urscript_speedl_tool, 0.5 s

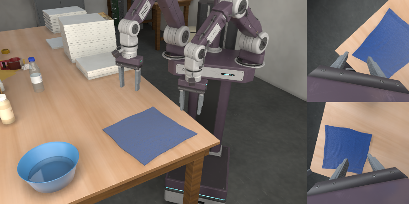R -108 560 1063, -4 100 -3, -91 -2 42, 66. L 160 625 971, 0 100 0, -91 0 42, 66. Camera 1546, 0 52 85, 100 0 0

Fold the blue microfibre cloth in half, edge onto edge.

speedl(in_tool([0.163, -0.153, 0.111, -0.02, 0.13, 0.34]), a=5) # right
rq_move(165) # right
speedl(in_tool([-0.048, -0.002, 0.071, -0.01, 0.01, 0.34]), a=5) # left
rq_move(165) # left
